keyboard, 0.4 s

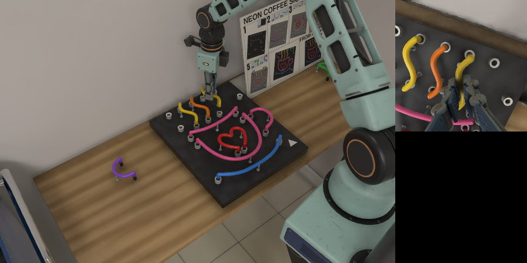R 39 837 915, 0 100 -1, 35 0 94, 9. Base. Camera 1695, 0 75 67, 100 0 0

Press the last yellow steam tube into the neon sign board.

> f3 x3
